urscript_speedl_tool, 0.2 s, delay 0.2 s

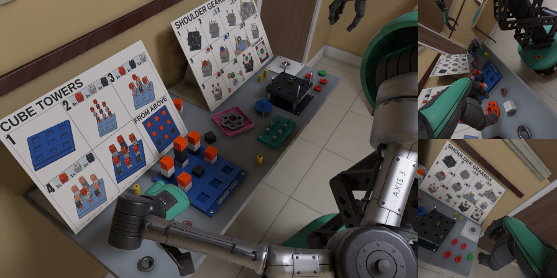R 415 485 987, -7 100 7, -74 -10 66, 40, tips 15 19 124, 21 74 125, 4 74 125, -12 75 122, -27 77 109. L -81 617 372, -24 95 21, -62 2 -79, 22, tips 15 -21 124, 15 -73 125, 6 -44 74, -10 -40 66, -22 -39 59. Camera 1519, 1 71 70, 100 -1 0

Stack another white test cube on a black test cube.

speedl(in_tool([0.000, 0.000, 0.000, 0.00, 0.00, 0.00]), a=5) # right
rq_move(148) # right
set_thumb([0.000, 0.000, 0.000]) # right
set_index([0.000, 0.000, 0.000]) # right
set_middle([0.000, 0.000, 0.000]) # right
set_ring([0.000, 0.000, 0.000]) # right
set_little([0.000, 0.000, 0.000]) # right
speedl(in_tool([0.020, -0.002, 0.053, 0.01, -0.01, 0.09]), a=5) # left
rq_move(196) # left
set_thumb([0.000, 0.000, 0.000]) # left
set_index([0.000, 0.000, 0.000]) # left
set_middle([0.000, 0.000, 0.000]) # left
set_ring([0.000, 0.000, 0.000]) # left
set_little([0.000, 0.000, 0.000]) # left
